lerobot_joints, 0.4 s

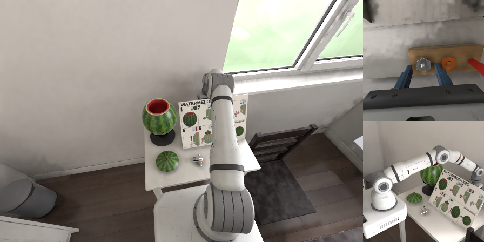R joints 14 70 56 0 54 -14, 750 -168 71, 0 0 -100, 0 100 0, 50. Torso joints 609. Base. Head -10 50. Camera 0 137 837, 63 -11 -77, -17 -98 0
{"j1.pos": 13.7, "j2.pos": 70.0, "j3.pos": 56.0, "j4.pos": -0.2, "j5.pos": 54.0, "j6.pos": -13.8, "grip.pos": 45, "t1.pos": 609.5, "forward.pos": 0.0, "left.pos": 0.0, "turn_left.pos": 0.0, "pan.pos": -10.0, "tilt.pos": 49.9}

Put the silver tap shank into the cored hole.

{"j1.pos": 13.6, "j2.pos": 71.3, "j3.pos": 55.3, "j4.pos": -0.2, "j5.pos": 53.4, "j6.pos": -13.8, "grip.pos": 45, "t1.pos": 609.5, "forward.pos": 0.2, "left.pos": 0.0, "turn_left.pos": 0.0, "pan.pos": -10.0, "tilt.pos": 49.9}
